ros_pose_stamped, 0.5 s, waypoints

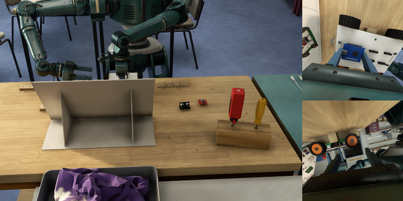R 316 -292 85, 9 97 -21, -100 9 0, 74. L 451 -161 85, 0 0 -100, -98 18 0, 59. Base. Camera 1770 -355 844, -82 20 -54, 24 97 0
right_pose: {position: {x: 0.3163, y: -0.2916, z: 0.0855}, orientation: {x: -0.525, y: 0.574, z: 0.422, w: 0.466}}
right_gripper: {position: 0.0745}
left_pose: {position: {x: 0.4511, y: -0.1610, z: 0.0853}, orientation: {x: 0.638, y: -0.770, z: 0.001, w: 0.002}}
left_gripper: {position: 0.0589}
base: {forward: 0.0000, left: 0.0000, turn_left: 0.000}

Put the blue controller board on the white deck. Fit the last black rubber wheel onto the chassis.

right_pose: {position: {x: 0.3164, y: -0.2916, z: 0.0854}, orientation: {x: -0.525, y: 0.574, z: 0.422, w: 0.466}}
left_pose: {position: {x: 0.4511, y: -0.1610, z: 0.0819}, orientation: {x: 0.638, y: -0.770, z: 0.001, w: 0.002}}
left_gripper: {position: 0.0490}
base: {forward: 0.0001, left: 0.0000, turn_left: 0.000}
